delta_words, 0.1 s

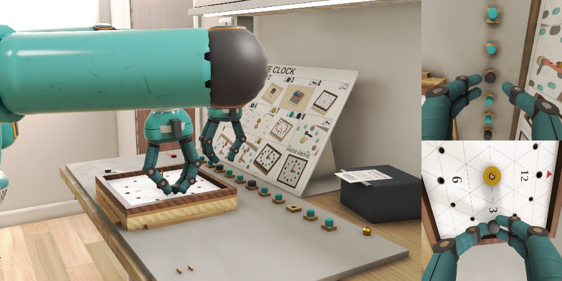R -72 269 803, 6 100 4, 89 -7 46, 10, tips 0 -14 145, 12 14 146, -12 13 146. L 26 283 1072, -6 100 -4, 89 7 46, 30, tips 0 24 146, 12 -23 146, -12 -23 146. Base. Camera 337, 0 22 97, 100 1 0

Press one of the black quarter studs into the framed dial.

R right 1 down 2 close 10t500505498i500494498m500498499 L right 0 open 1t500500500i500500500m500500500 B500500500
